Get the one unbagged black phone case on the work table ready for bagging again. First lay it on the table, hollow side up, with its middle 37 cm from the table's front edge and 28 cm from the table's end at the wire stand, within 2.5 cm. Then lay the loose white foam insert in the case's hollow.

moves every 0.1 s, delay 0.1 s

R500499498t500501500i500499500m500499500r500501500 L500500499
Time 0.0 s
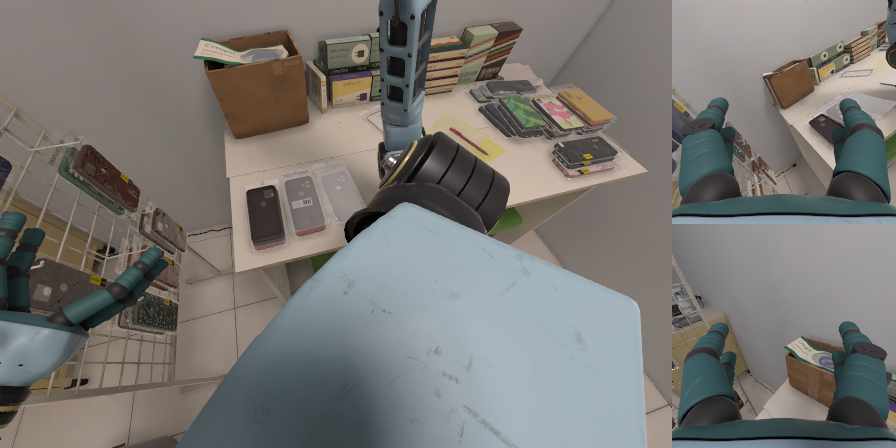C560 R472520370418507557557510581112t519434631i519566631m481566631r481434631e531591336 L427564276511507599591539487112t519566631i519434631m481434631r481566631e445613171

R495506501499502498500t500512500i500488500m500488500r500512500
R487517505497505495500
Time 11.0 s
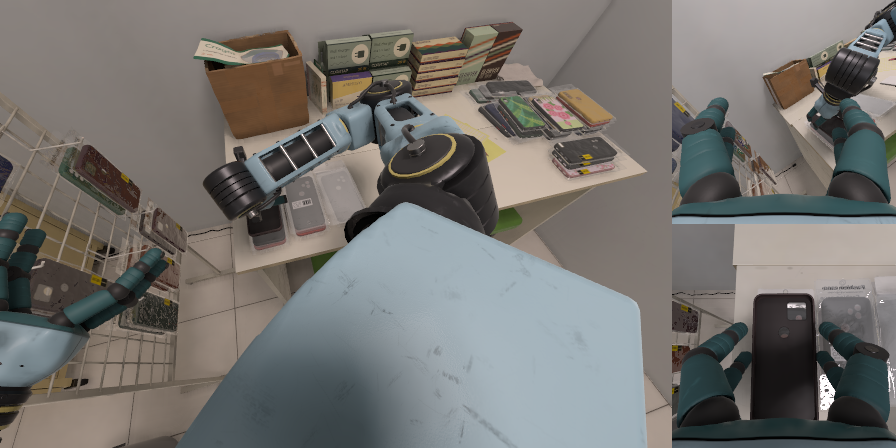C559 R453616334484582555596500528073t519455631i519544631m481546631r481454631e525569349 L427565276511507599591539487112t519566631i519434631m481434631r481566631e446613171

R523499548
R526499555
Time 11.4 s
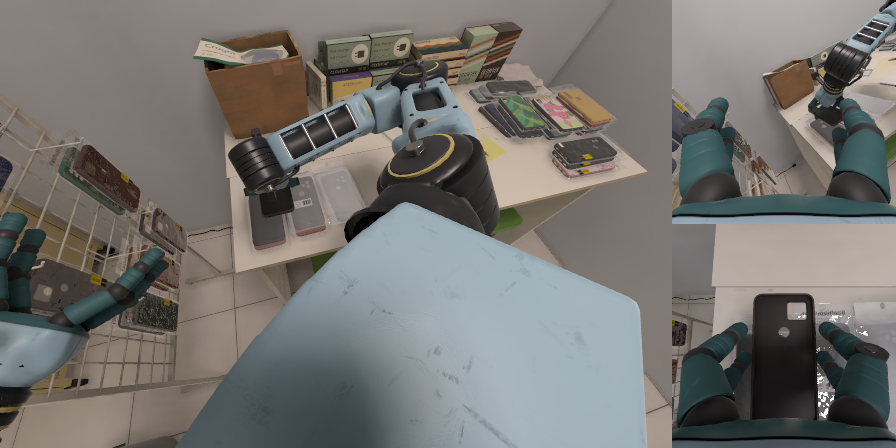C560 R460616350484582555596500528073t519454631i519544631m481546631r481454631e541559349 L427565275511507599591539487112t519566631i519434631m481434631r481566631e446613171

R528498560
R528499560
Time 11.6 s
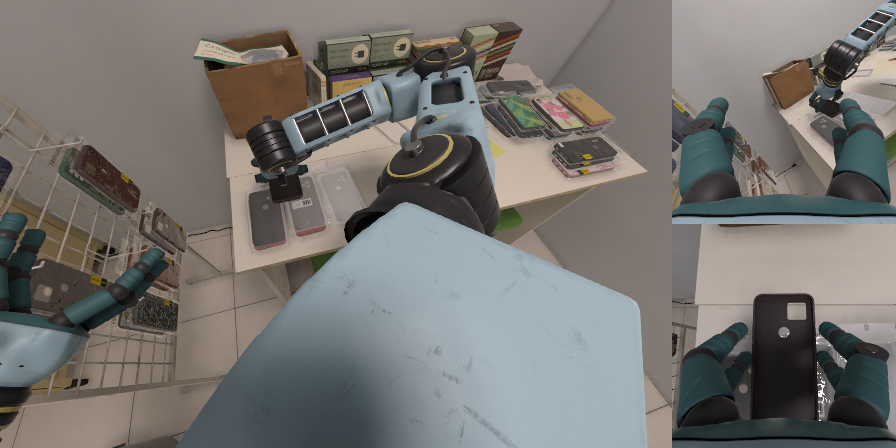C560 R465616360484582555596500528073t519454631i519544631m481546631r481454631e547553347 L427565276511507599591539487112t519566631i519434631m481434631r481566631e446613171

R528498559
R527498557
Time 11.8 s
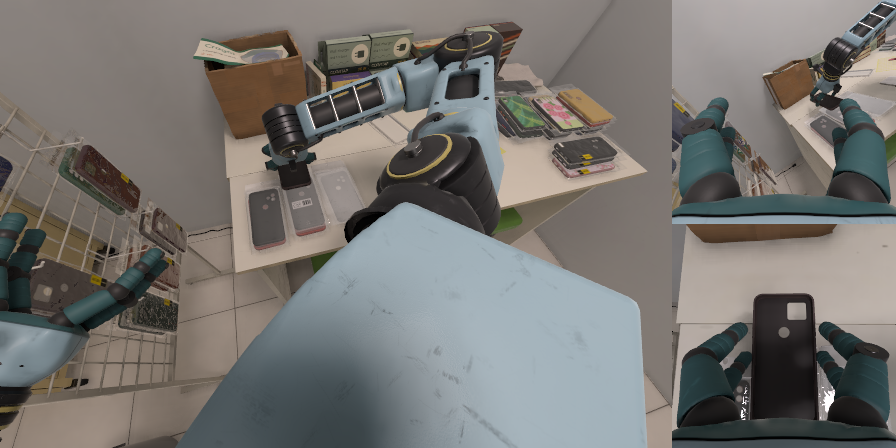C560 R469616371484582555596500528073t519454631i519544631m481546631r481454631e552549346 L427565276511507599591539487112t519566631i519434631m481434631r481566631e446613171

R525498553
R523501548
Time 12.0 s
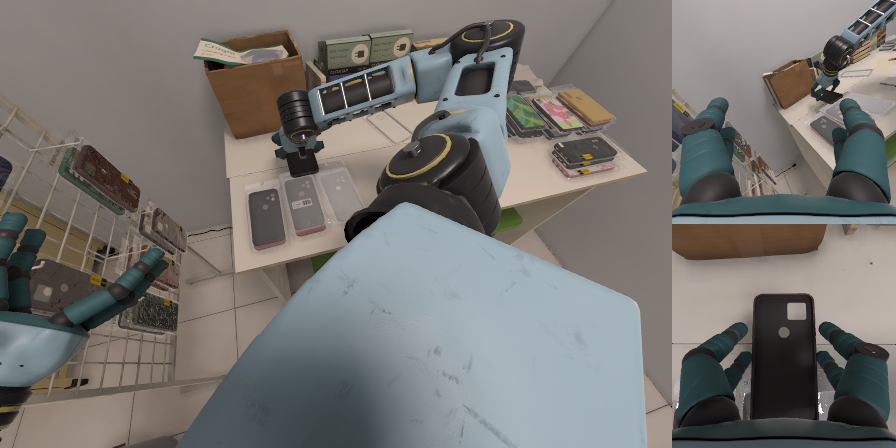C560 R474616381484582555596500528073t519454631i519544631m481546631r481454631e555546344 L427565276511507599591539487112t519566631i519434631m481434631r481566631e446613171

R520505543
R516512534
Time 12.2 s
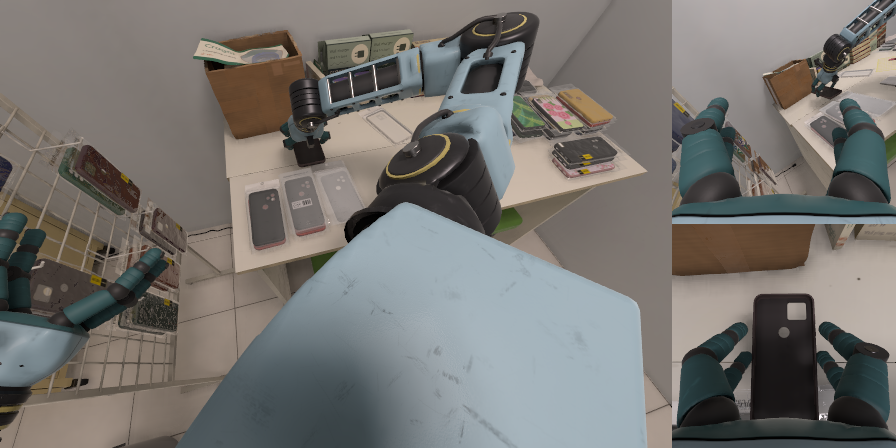C560 R477616389484582555596500528073t519454631i519544631m481546631r481454631e556545343 L427565276511507599591539487112t519566631i519434631m481434631r481566631e446613171

R512518525
R508522514
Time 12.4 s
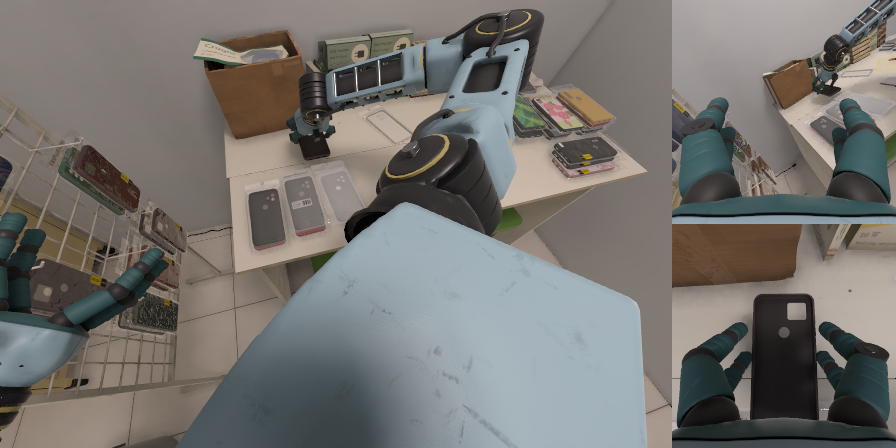C560 R480618395484582555596500528073t519454631i519544631m481546631r481454631e556545343 L427565275511507599591539487112t519566631i519434631m481434631r481566631e446613171

R504523506
R502519502
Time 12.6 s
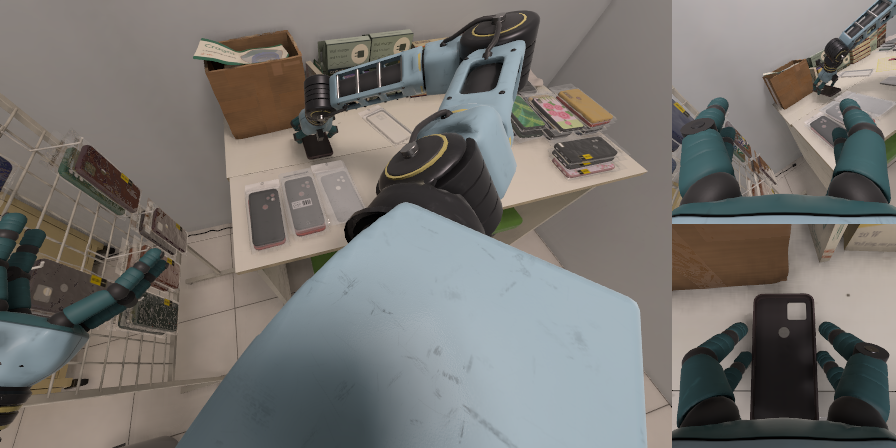C560 R481623398484582555596500528073t519454631i519544631m481546631r481454631e555546344 L427565275511507599591539487112t519566631i519434631m481434631r481566631e446613171

R501515499
hold
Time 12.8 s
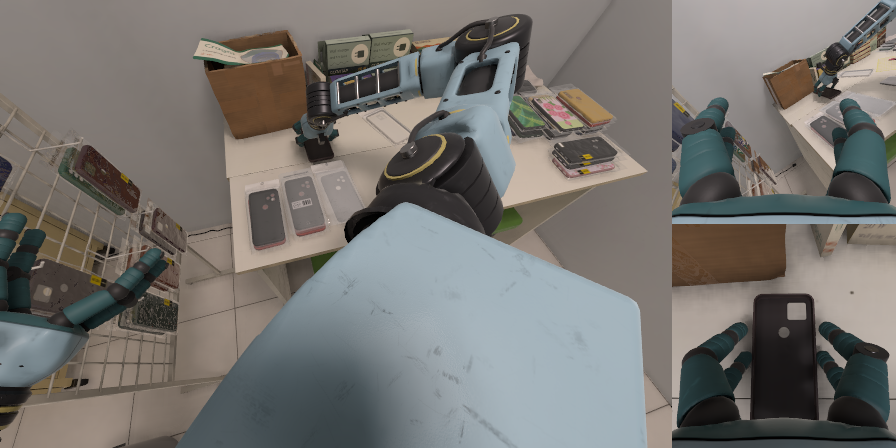C560 R481625398484582555596500528073t519454631i519544631m481546631r481454631e555547344 L427565275511507599591539487112t519566631i519434631m481434631r481566631e446613171

R500504498
hold
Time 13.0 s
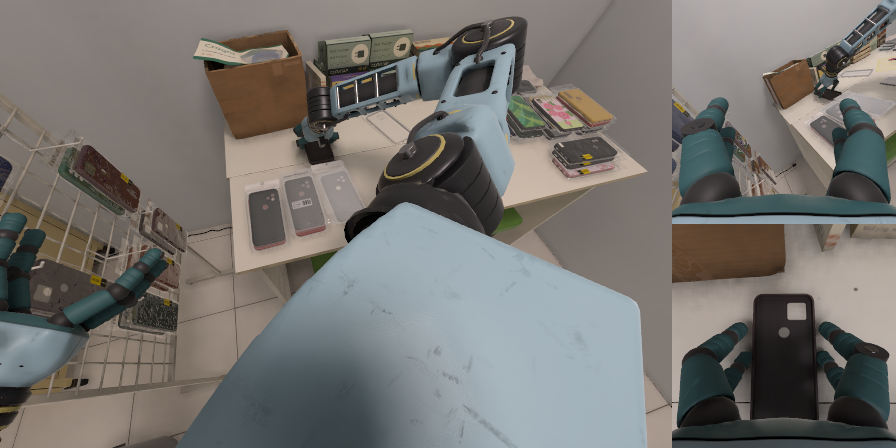C560 R481627398484582555596500528073t519454631i519544631m481546631r481454631e554548344 L427565275511507599591539487112t519566631i519434631m481434631r481566631e446613171

hold
R500499499
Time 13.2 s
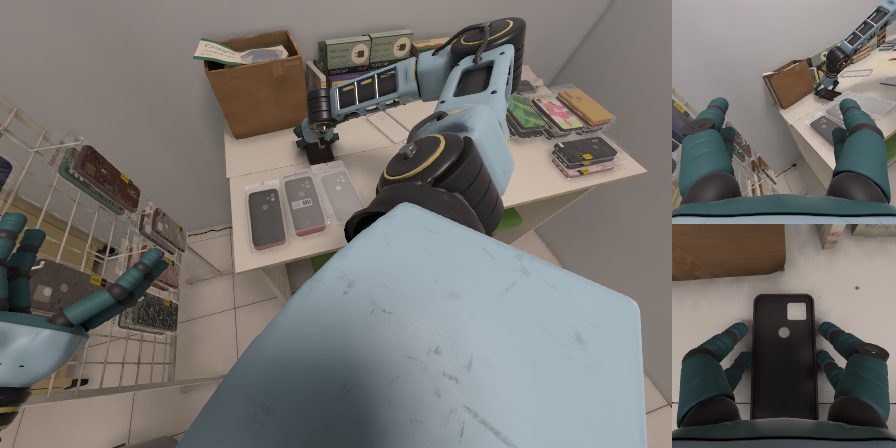C560 R481628398484582555596500528073t519454631i519544631m481546631r481454631e554548345 L427565275511507599591539487112t519566631i519434631m481434631r481566631e446613171

hold
Rt500499500m500499500r500501500
Rt500497500i500504500m500502500r500498500
Rt500494500i500507500m500505500r500495500
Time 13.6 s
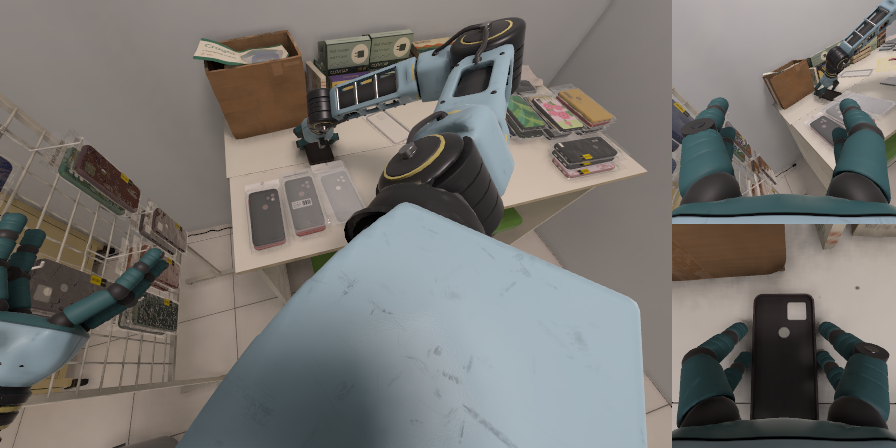C560 R481628398484582555596500528075t519453631i519545631m481547631r481454631e554548345 L427565275511507599591539487112t519566631i519434631m481434631r481566631e446613171

Rt500494500i500508500m500506500r500494500
Rr500494500
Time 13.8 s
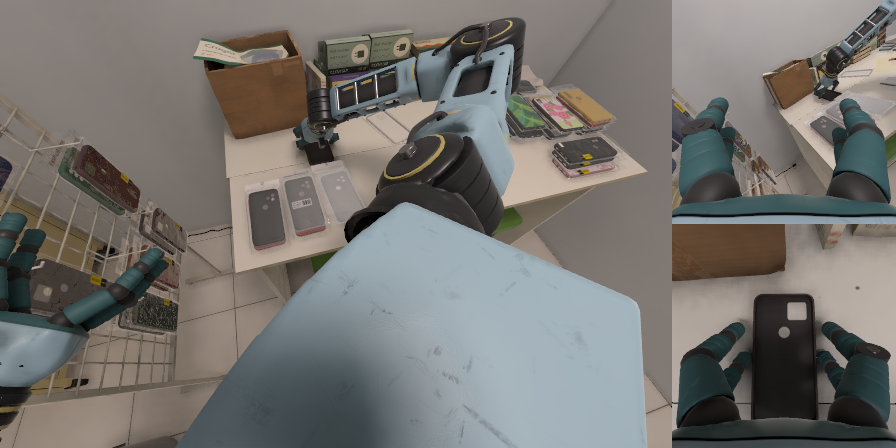C560 R481628398484582555596500528084t519449631i519550631m481550631r481451631e554548345 L427565275511507599591539487112t519566631i519434631m481434631r481566631e446613171

Rr500497500
hold
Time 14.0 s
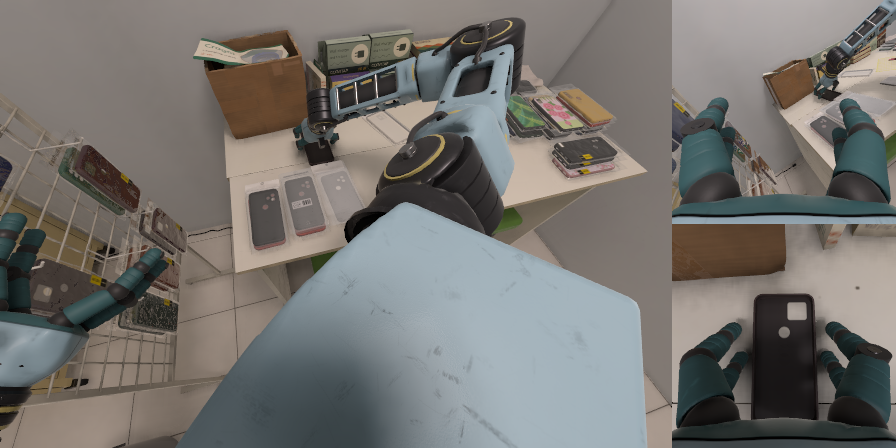C560 R481628398484582555596500528088t519448631i519552631m481552631r481448631e554548345 L427565275511507599591539487112t519566631i519434631m481434631r481566631e446613171

hold
R500498499 L500500499
R500496499
R500492499e501494500 Le504494496
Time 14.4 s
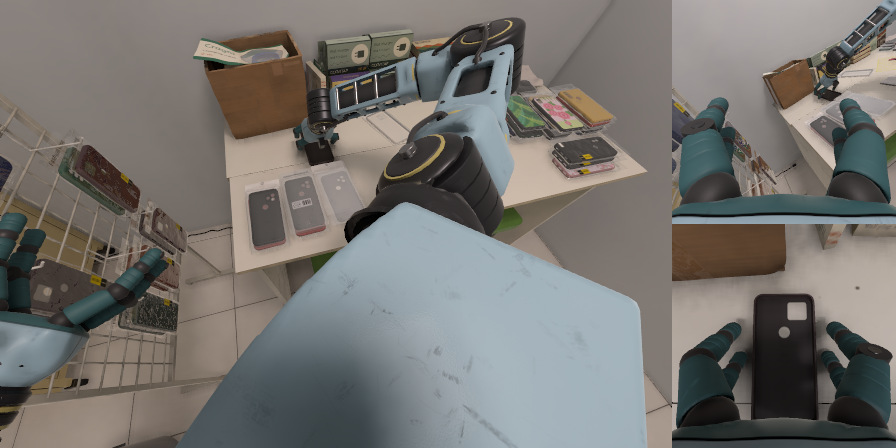C560 R481627398484582555596500528088t519448631i519552631m481552631r481448631e554548344 L427565276511507599591539487112t519566631i519434631m481434631r481566631e446613171

R501487499e501489500 Le508490493
R501483499e500484500 Le511485490
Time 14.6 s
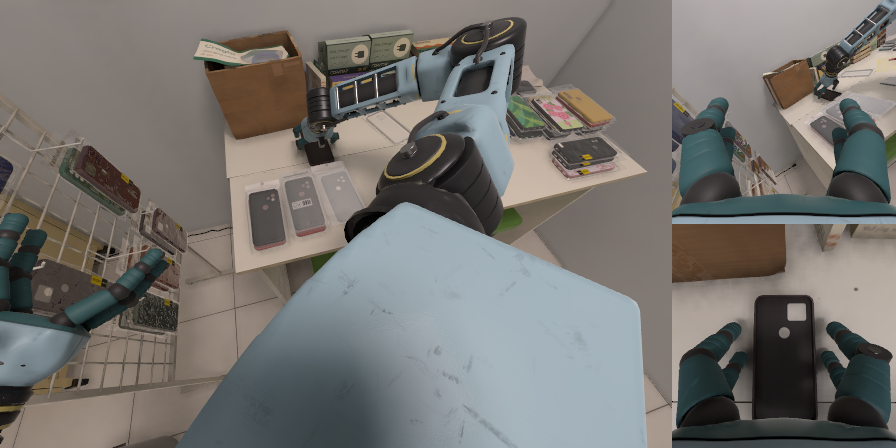C560 R481627398484582555596500528088t519448631i519552631m481552631r481448631e555548344 L427566276511507599591539487112t519566631i519434631m481434631r481566631e447613170

R500480499e500481500 L501501498e513482489
R500478499e500479500 Le513479488
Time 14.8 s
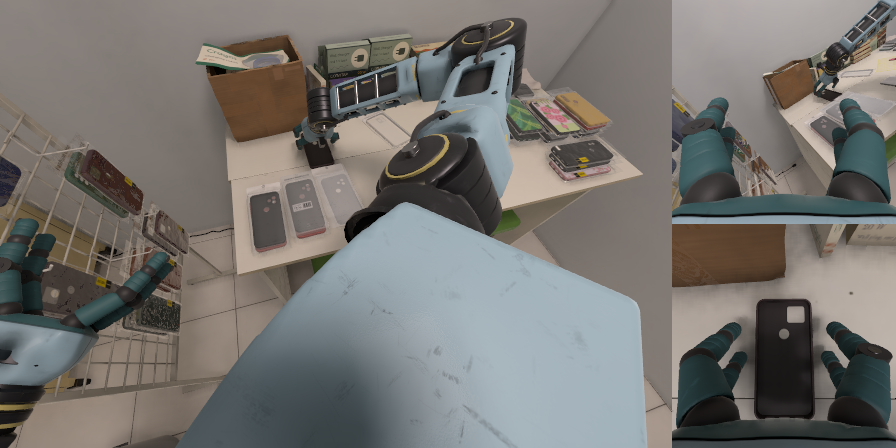C560 R481627398484582555596500528088t519448631i519552631m481552631r481448631e554548344 L426569276511507599591539487112t519566631i519434631m481434631r481566631e449613168

R500475499e500477500 Le513476487
R500474499e500475500 L500501499e513474487
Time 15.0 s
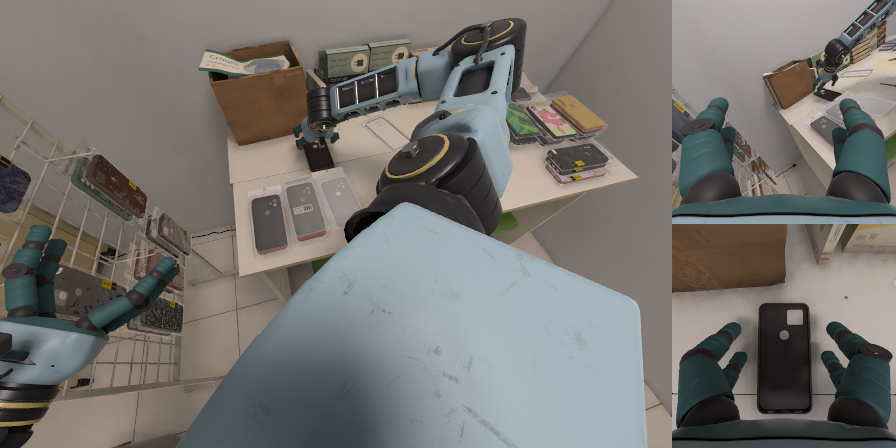C560 R481627398484582555596500528088t519448631i519552631m481552631r481448631e554548344 L427573275511507599591539487112t519566631i519434631m481434631r481566631e451613166

R500473499e500473500 Le513473488
R500474499e500474500 Le512473489
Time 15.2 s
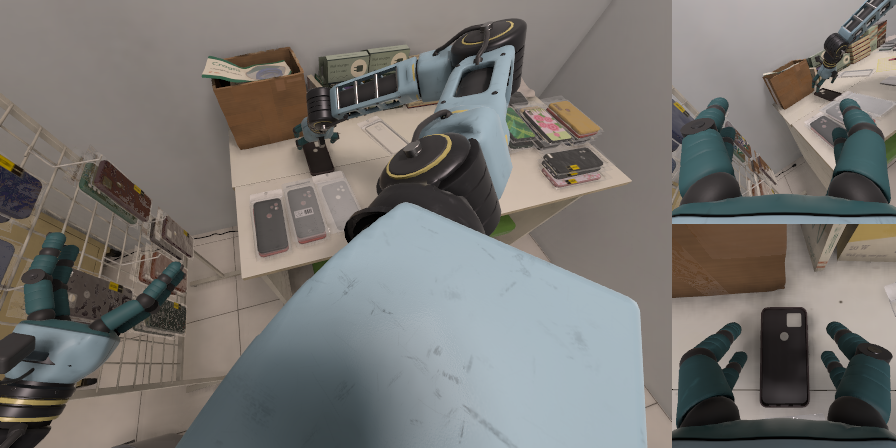C560 R481627398484582555596500528088t519448631i519552631m481552631r481448631e554548344 L427578276511507599591539487112t519566631i519434631m481434631r481566631e453613164

R501475499e500475500 Le511474491
R500476499e500477500 L501499499e509476492
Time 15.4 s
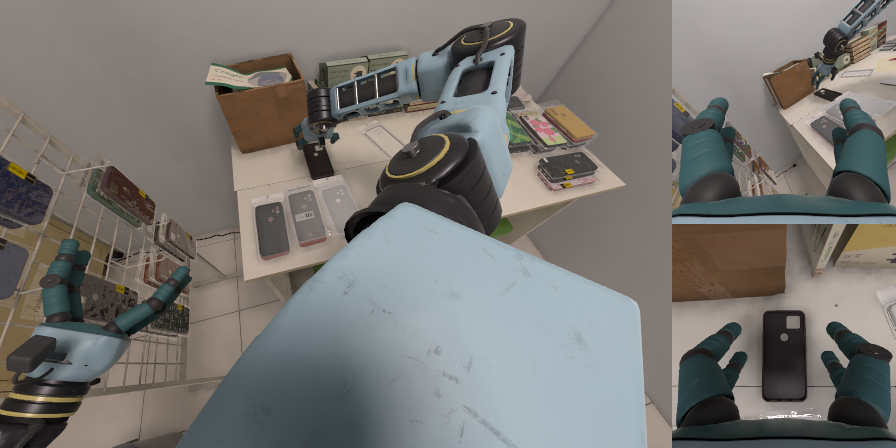C560 R481627398484582555596500528088t519448631i519552631m481552631r481448631e554548344 L427582276511507599591539487112t519566631i519434631m481434631r481566631e455613162

R500479499e500479500 Le507479494
R500482499e500483500 Le506482495
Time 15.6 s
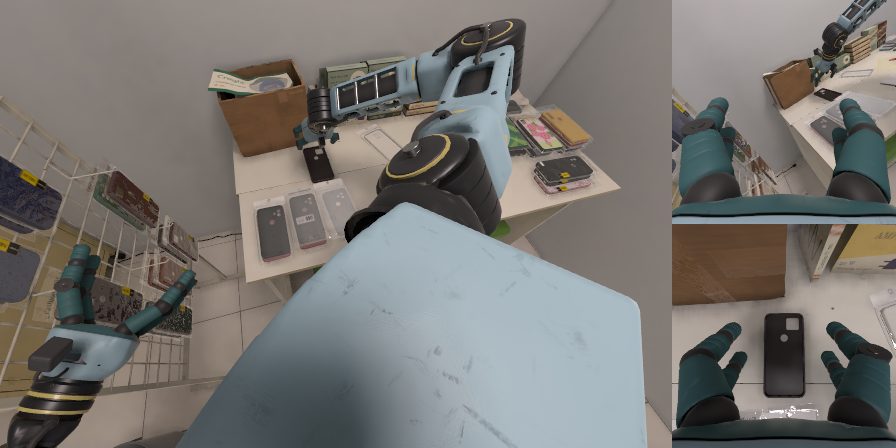C560 R481628398484582555596500528088t519448631i519552631m481552631r481448631e554548344 L427586276511507599591539487112t519566631i519434631m481434631r481566631e457613161

R500486499e500487500
R500490499 L500499498
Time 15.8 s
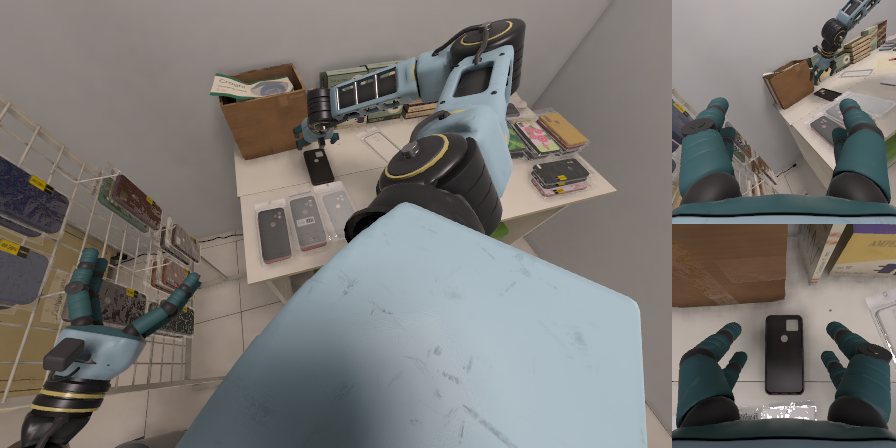C560 R481628398484582555596500528088t519448631i519552631m481552631r481448631e554548345 L427589276511507599591539487112t519566631i519434631m481434631r481566631e458613160

hold
hold
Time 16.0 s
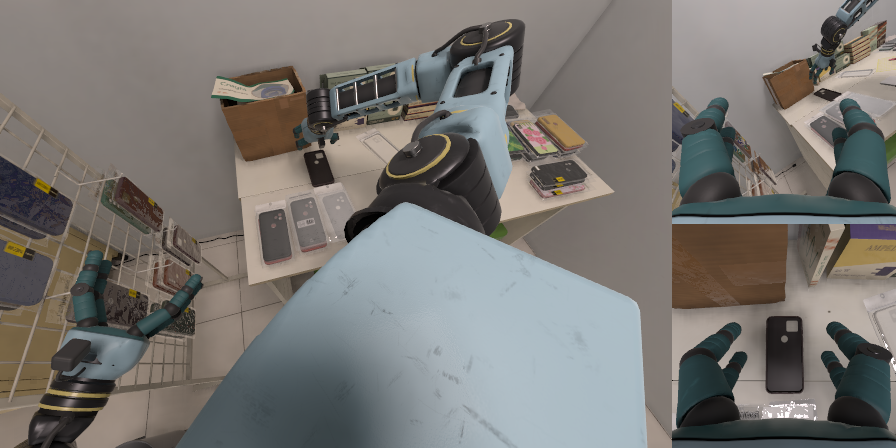C560 R481628398484582555596500528088t519448631i519552631m481552631r481448631e554548345 L427589276511507599591539487112t519566631i519434631m481434631r481566631e458613160

hold
R514501491
R529503482
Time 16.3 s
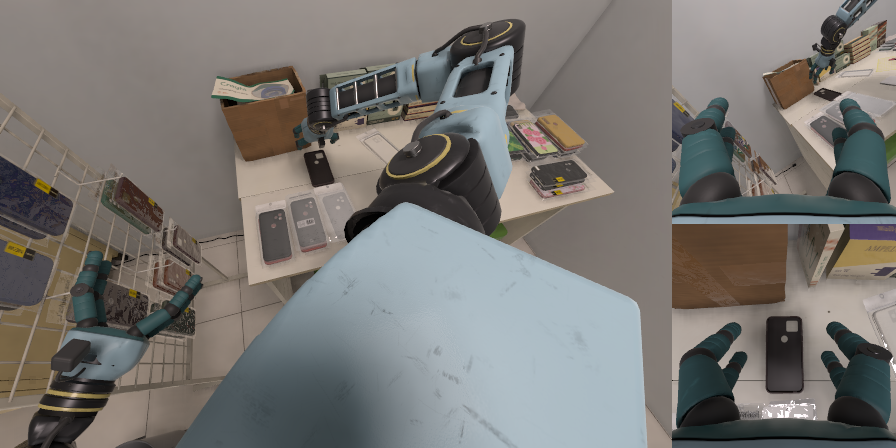C560 R481627398484582555596500528088t519448631i519552631m481552631r481448631e555548344 L427589275511507599591539487112t519566631i519434631m481434631r481566631e458613160

R544506473499500500500
R552507468
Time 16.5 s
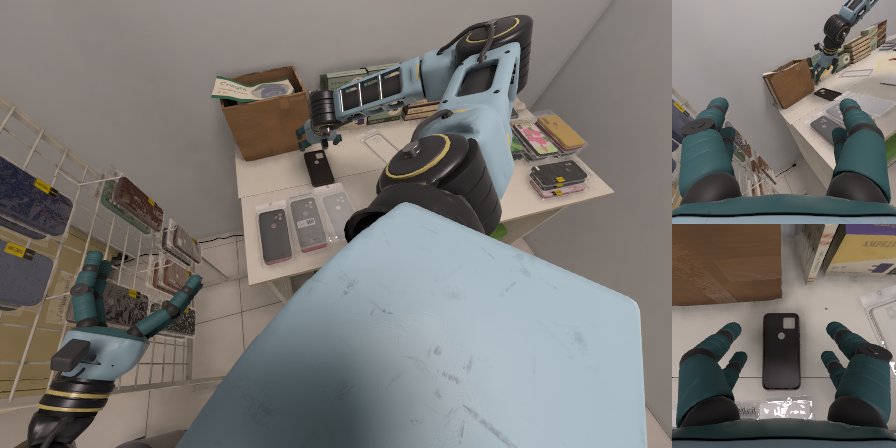C560 R487628395484582555596500528088t519448631i519552631m481552631r481448631e559543341 L427589275511507599591539487112t519566631i519434631m481434631r481566631e458613160

R556509465497500500500
R558510465496501499500
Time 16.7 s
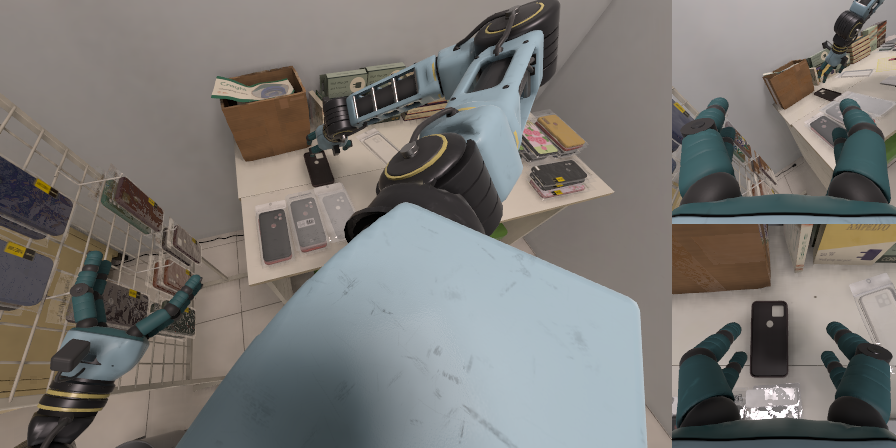C560 R495630390484582555596500528088t519448631i519552631m481552631r481448631e564538338 L427589275511507599591539487112t519566631i519434631m481434631r481566631e458613160

R559510464495501498500
R559510464494501498500
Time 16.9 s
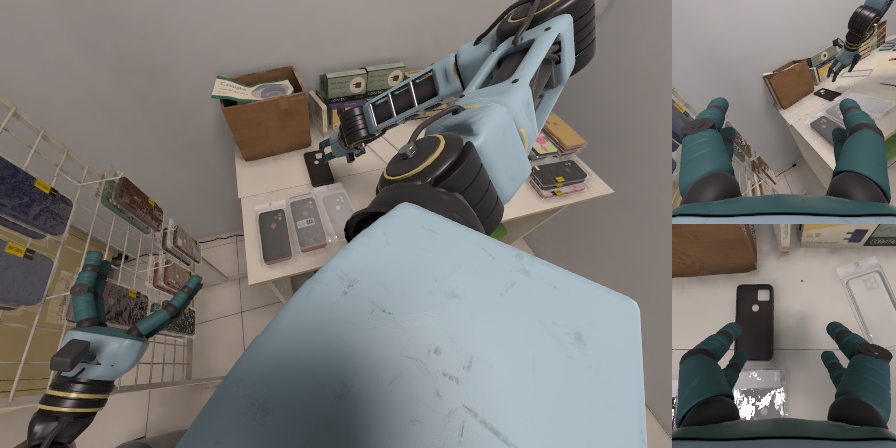C560 R505632384484583553596500527089t519448631i519552631m481552631r481448631e567533334 L426589276511507599591539487112t519566631i519434631m481434631r481566631e458613160

R559510464494500498500
R559510464494500499500e522481468
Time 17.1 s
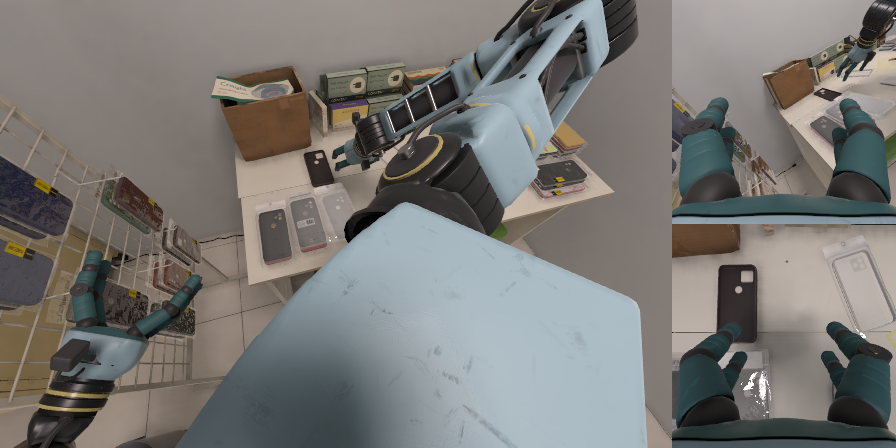C560 R515633378486585551596500527089t519448631i519552631m481552631r481448631e570528329 L426589276511507599591539487112t519566631i519434631m481434631r481566631e458613160

R560510464495500499500e527490461
R559510464495501499500e532498454
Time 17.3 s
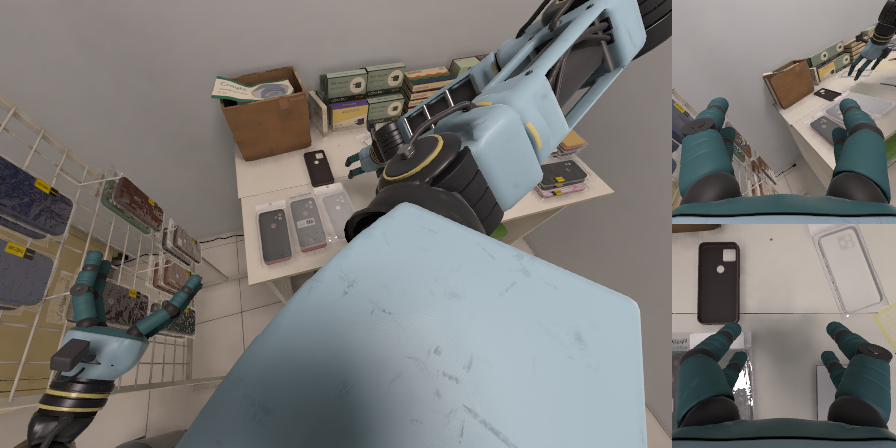C560 R525635373486586548596500527089t519448631i519552631m481552631r481448631e575526323 L426589276511507599591539487112t519566631i519434631m481434631r481566631e458613160

R556510465e532504449
R552509467e529508446
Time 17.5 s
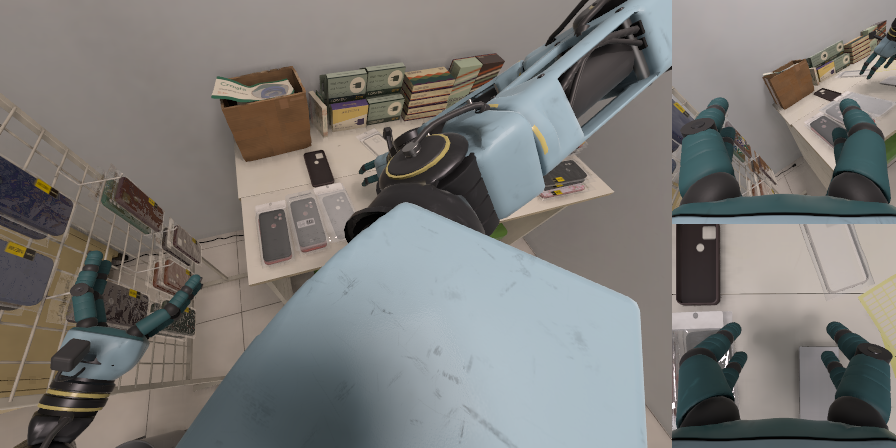C560 R535637367487588546596501527089t519448631i519552631m481552631r481448631e580526315 L426589276511507599591539487112t519566631i519434631m481434631r481566631e458613160

R545509471e523508451
R536507476e515505461
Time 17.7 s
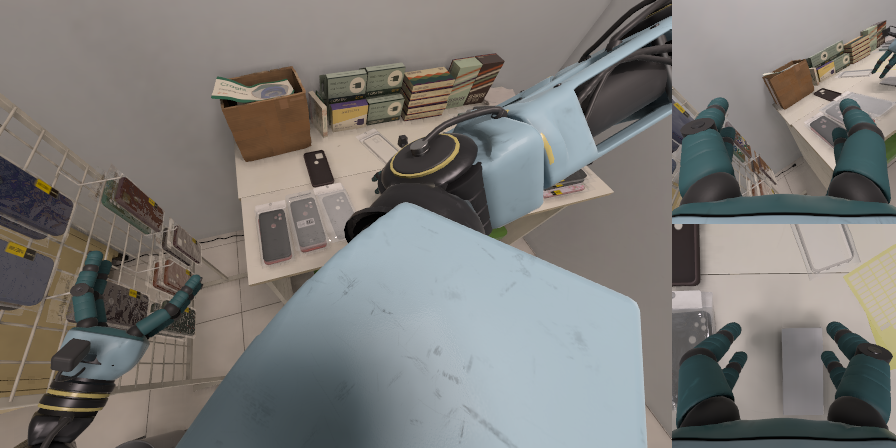C559 R544638362487588546596501527089t519448631i519552631m481552631r481448631e585528306 L426589276511507599591539487112t519566631i519434631m481434631r481566631e457613160

R523505485e507501478
R511502492
